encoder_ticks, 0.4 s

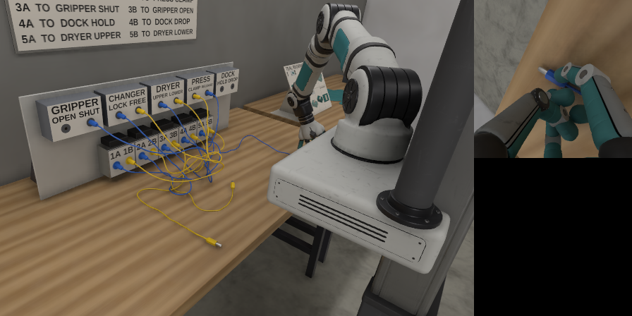R joints 51 67 74 -33 57 -7, 333 -517 28, -49 -12 -86, 82 -39 -41, 32, tips 0 29 99, 15 -5 147, 16 22 108, -9 13 146, 14 4 119. Torso joints 784. Base. Camera -81 675 593, 51 -74 -45, -80 -60 9
2627,2805,2895,1674,2701,1969,32,0,29,99,15,-5,147,16,22,108,-9,13,146,14,4,119,784,0,0,2048

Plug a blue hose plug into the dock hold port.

2630,2822,2888,1668,2691,1974,31,0,28,100,16,-5,147,16,22,108,-9,13,147,16,6,116,784,0,0,2048
